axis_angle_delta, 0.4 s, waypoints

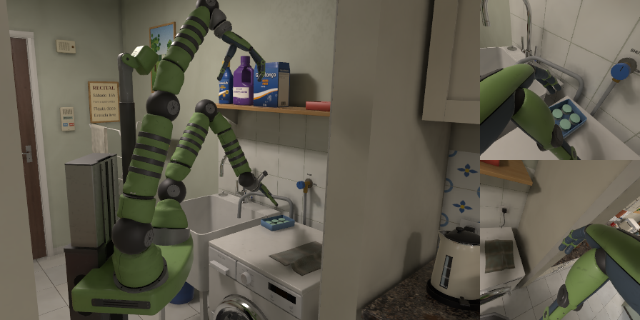R 360 36 786, 0 0 -100, 100 0 0, 118, tips 15 -28 141, 23 110 144, 6 110 144. L 498 596 182, 65 24 -72, 27 -96 -7, 118, tips 15 27 141, 23 -110 144, 6 -110 144. Camera 456 -1260 750, -7 98 -19, 100 7 1

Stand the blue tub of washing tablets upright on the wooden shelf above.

right position: 0.0 0.0 0.0
left position: -1.9 4.3 -7.1; rotation: -0.06 -0.24 0.97 27.5; index: 0.0 0.0 0.0; middle: 0.0 0.0 0.0
